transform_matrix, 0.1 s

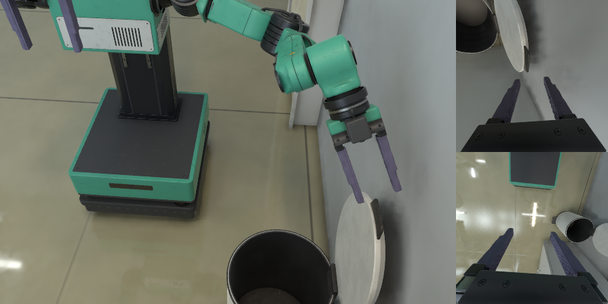R 390 12 829, 0 0 -100, 0 100 0, 80. L 544 584 676, 52 42 -74, -18 91 38, 51. Camera 981 367 1221, -68 -5 -74, -8 100 0
right matrix: -1.000 0.000 -0.002 0.390 0.000 1.000 -0.002 0.012 0.002 -0.002 -1.000 0.829; gripper: 0.080
left matrix: -0.835 -0.180 0.520 0.544 0.066 0.906 0.419 0.584 -0.546 0.384 -0.744 0.676; gripper: 0.051

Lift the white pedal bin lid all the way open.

right matrix: -1.000 0.000 -0.001 0.390 0.000 1.000 -0.001 0.012 0.001 -0.001 -1.000 0.829
left matrix: -0.837 -0.180 0.517 0.547 0.064 0.906 0.419 0.554 -0.544 0.384 -0.746 0.701; gripper: 0.075
